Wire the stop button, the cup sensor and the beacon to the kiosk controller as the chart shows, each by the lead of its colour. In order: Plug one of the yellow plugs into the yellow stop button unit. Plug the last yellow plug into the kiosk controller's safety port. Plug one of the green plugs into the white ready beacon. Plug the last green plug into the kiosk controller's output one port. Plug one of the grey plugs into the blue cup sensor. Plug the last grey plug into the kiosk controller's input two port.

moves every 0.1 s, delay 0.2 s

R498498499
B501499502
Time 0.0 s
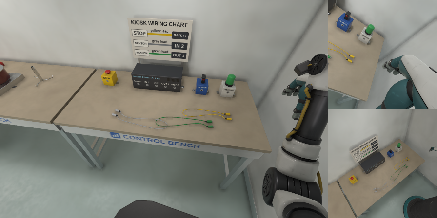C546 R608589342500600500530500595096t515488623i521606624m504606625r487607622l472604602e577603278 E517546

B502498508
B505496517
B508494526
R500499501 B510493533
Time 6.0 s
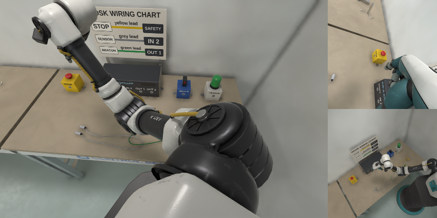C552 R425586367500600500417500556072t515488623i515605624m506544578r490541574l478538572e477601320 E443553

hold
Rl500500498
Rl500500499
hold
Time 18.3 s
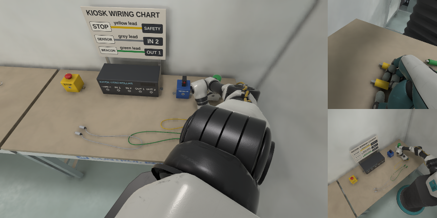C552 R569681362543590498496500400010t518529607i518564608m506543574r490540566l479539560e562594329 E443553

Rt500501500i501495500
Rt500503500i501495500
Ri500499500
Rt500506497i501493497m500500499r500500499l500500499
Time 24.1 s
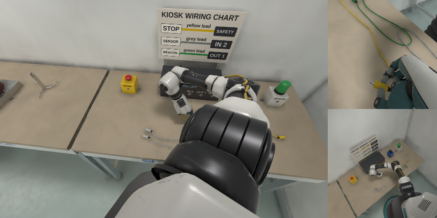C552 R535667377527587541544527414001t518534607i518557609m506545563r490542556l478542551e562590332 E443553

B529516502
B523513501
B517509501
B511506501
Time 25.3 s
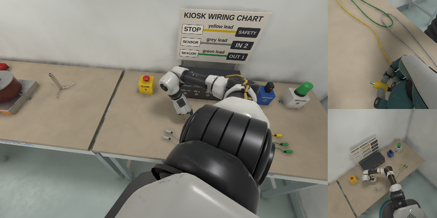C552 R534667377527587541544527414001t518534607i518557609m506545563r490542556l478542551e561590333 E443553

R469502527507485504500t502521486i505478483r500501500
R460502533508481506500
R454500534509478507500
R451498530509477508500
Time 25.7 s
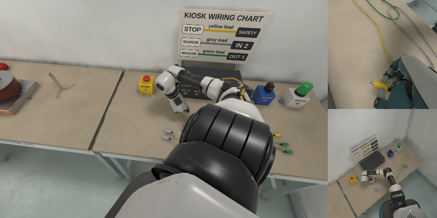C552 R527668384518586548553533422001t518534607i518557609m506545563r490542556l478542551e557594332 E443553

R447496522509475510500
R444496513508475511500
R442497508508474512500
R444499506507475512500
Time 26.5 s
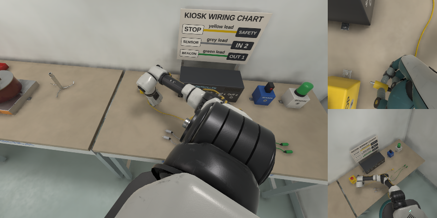C552 R484668401460571558574563475002t518534607i518557609m506545563r490543556l478542551e542605330 E443553

R489505500501494503500
hold
hold
hold
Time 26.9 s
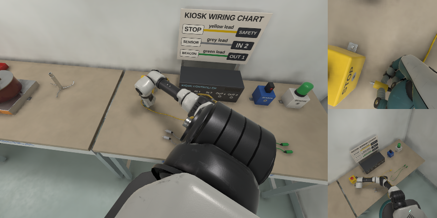C552 R471673402442564550570571491002t518534607i518557609m506545563r490543556l478542551e537609328 E443553

hold
hold
R500498499
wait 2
R501496502498500500500
R502495506497499500500
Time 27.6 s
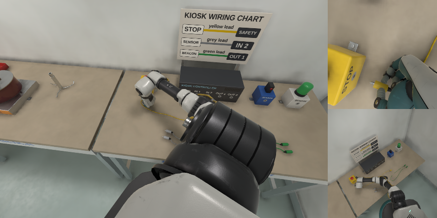C552 R471673402442564550570571491002t518534607i518557609m506545563r490543556l478542551e537609328 E443553

R503494512497499500500
R503495514497499500500
R502495514
R501497510
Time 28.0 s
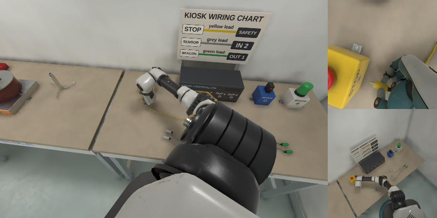C552 R472672406441566547570570489002t518534607i518557609m506545563r490543556l478542551e536607330 E443553

R501498507499500500500
R501498506499501501500
R501496507498503501500
R501495507496505500500
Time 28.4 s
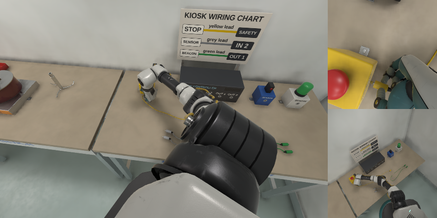C552 R472671410441567546570570488002t518534607i518557609m506545563r490543556l478542551e533605333 E443553

R500495507497504500500
R500496506498503500500
R501497507
R502498507
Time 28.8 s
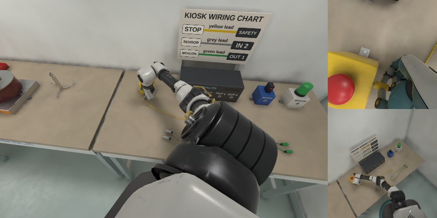C552 R473671413443568545569570481001t516535606i518558609m506545563r490543556l478542551e530604335 E443553

R502497508
R503496508500501500500
R502496508
R501496508
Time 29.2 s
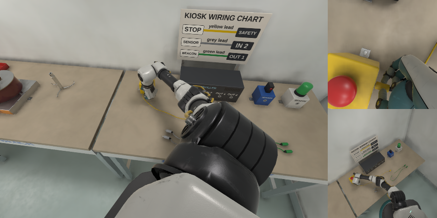C552 R473671414443569545568570479001t515535606i518558609m506545563r490543556l478542551e529603336 E443553

hold
hold
hold
hold
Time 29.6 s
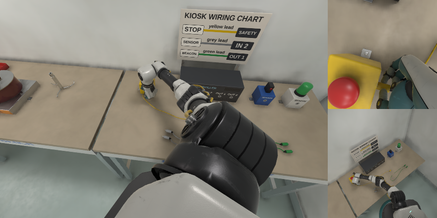C552 R473671415443569545568570478001t514535606i518558609m506545563r490543556l478542551e528603336 E443553

R501497502503497500500
R500498499506495499500
R500498497506495499500
R500498496504496500500
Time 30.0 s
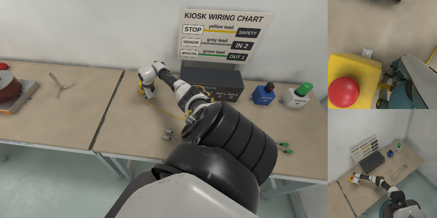C552 R473671414443568545568570480001t514535606i518558609m506545563r490543556l478542551e529603336 E443553

R500498496
hold
hold
Rt502512494i502488493
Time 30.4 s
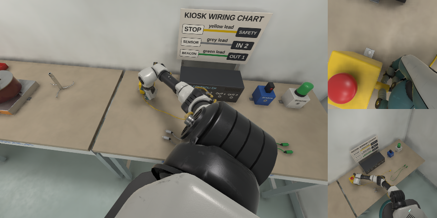C552 R473671413441566546570571488001t516535606i518558609m506545563r490543556l478542551e532604333 E443553

Rt499500500i500499500
R500497498t500498500i500502500
Rt500495501i500504500
Rt499489499i499511498m500499503r500499502l500499501
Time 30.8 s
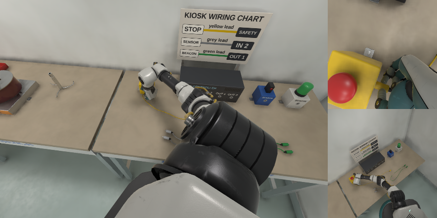C552 R473671413441566546570571488002t516534607i518558610m506545563r490543556l478542551e532604333 E443553

Rt500490500i499512498m500500506r500498504l500499504
Rt501495500i499508499m500500506r500499503l500499503
Rt502500500i500502500m500500506r500499506l501499505
R502496498t501502500i500498500m500500505l500500503
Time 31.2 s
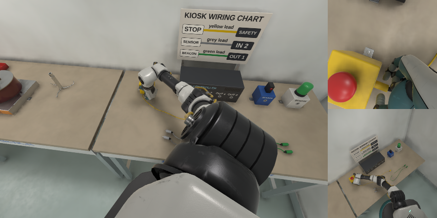C552 R473671413441566546570571488018t516523606i517570608m506544567r490541559l478540554e532604334 E443553

R506492497m500499505r500499505l500500503
R510486493r500500502l500500502
R510482486r500500502
R505481477r500500501
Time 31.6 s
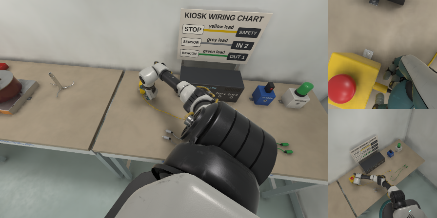C552 R474669412441566546570571488016t517525607i517569608m506544573r490540564l478540558e534604334 E443553

R499483469
R495486469l501499501
R495489476
R496492486
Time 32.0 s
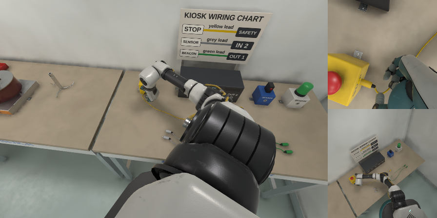C552 R475662402441566546570571488016t517525607i517569608m506543574r490540566l478540559e544602333 E443553

R498496494
hold
hold
R512494498500502496500
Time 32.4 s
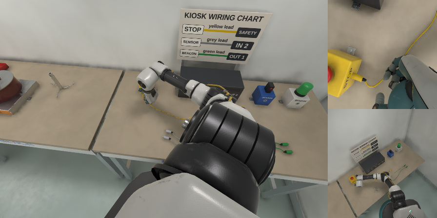C552 R475660397441566546570571488016t517525606i517569608m506543574r490540566l479539559e547601332 E443553

R527490496499505491500
R543489493498508486500
R553492491497510483500
R558496492497511482500
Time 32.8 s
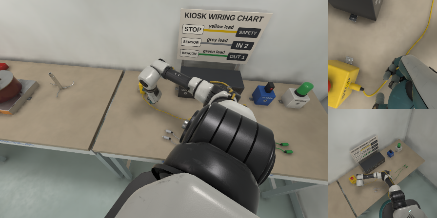C552 R483658396449571548575564484016t517525607i517569608m506543574r490540566l479539559e550598333 E443553

R561500492496512481500
R561502492495512481500
R561502491494512481500
R560502489493512481500
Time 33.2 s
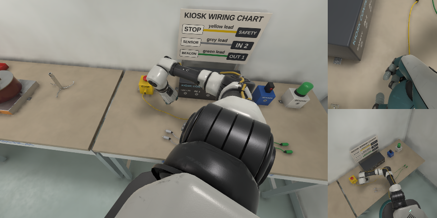C552 R508658393478584550585542468016t517525606i517569608m506543574r490540566l479539559e558589335 E443553

R559501485493511481500
R552499480493510484500
R543498477493509487500
R531498479495506490500
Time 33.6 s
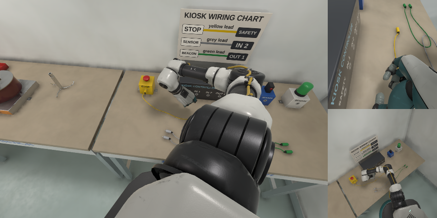C552 R535659387509590543586515452016t517525606i517569608m506543574r490540566l479539559e563583335 E443553

R521498484497504493500
R510498491498503496500
R503498497
hold
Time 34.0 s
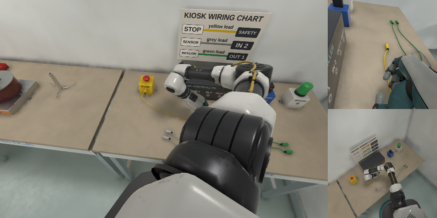C552 R548659380523590536583501444016t517525606i517569608m506543574r490540566l479539559e566578335 E443553

hold
hold
hold
B498499500
B493496500
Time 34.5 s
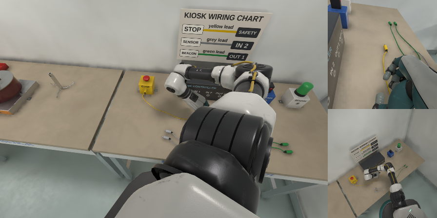C552 R548659379524591535582500443016t517525606i517569608m506543574r490540566l479539559e567578335 E443553

B486491500
B479487500
B472484500
B468481500
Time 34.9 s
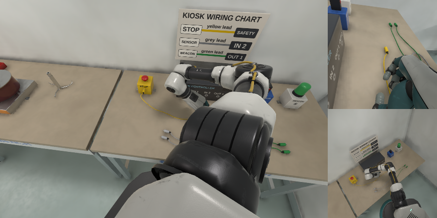C552 R549659380525590535582499443016t517525606i517569608m506543574r490540566l479539559e568578335 E443553

B466479500
B466479500
B467481500
B470482500
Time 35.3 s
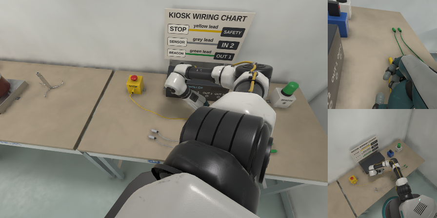C552 R548659380524591535582500443016t517525606i517569608m506543574r490540566l479539559e567578335 E443553

B475485500
B481489500
B488493500
R497498499
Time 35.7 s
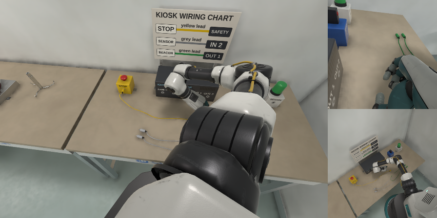C552 R547659379524591535582500443016t517525606i517569608m506543574r490540566l479539559e564578336 E443553

hold
hold
hold
hold
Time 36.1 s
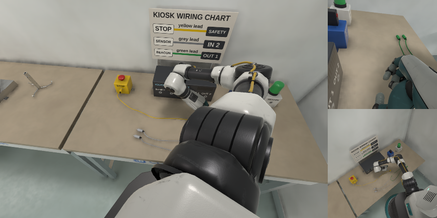C552 R547659379524591535582500443016t517525606i517569608m506543574r490540566l479539559e566578335 E443553

hold
hold
hold
hold
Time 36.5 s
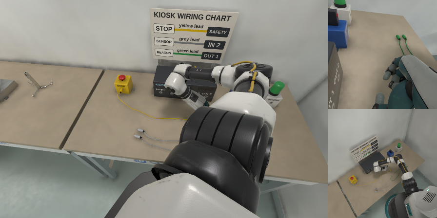C552 R548659379524591535582500443016t517525606i517569608m506543574r490540566l479539559e566578335 E443553

R500499502500507500500i500499500
R502501503500515500500
R503502503500523500500
R504501502500528500500
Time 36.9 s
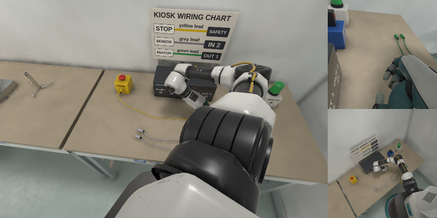C552 R549659380526591533578500438015t517525606i517568608m506543574r490540566l479539559e566579335 E443553

R504499495500531500500
R503499485500532500500
R501500473501533500500
R501504465501532499500
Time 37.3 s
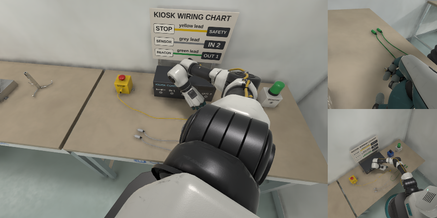C552 R551660379536591521551500414015t517525606i517568608m506543574r490540566l479539559e561586335 E443553

R501513464500527499500
R500522468500522500500
R499522474500516501500
R499516483500511501500
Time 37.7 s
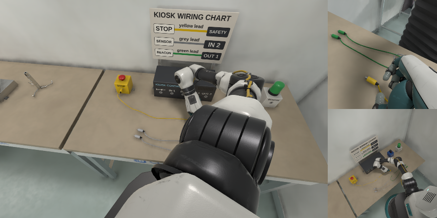C552 R551665365543590502504500400015t517525606i517568608m506543574r490540566l479539559e563586334 E443553

R499507491
R499501496500502500500
hold
hold
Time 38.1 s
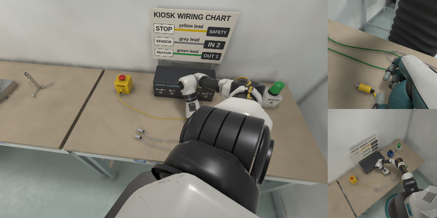C552 R551671358542591496491500400015t517525606i517568608m506543574r490540566l479539559e565589330 E443553

R504501499500499500500
R511505499
R516510499500499500500
R518513498500499500500
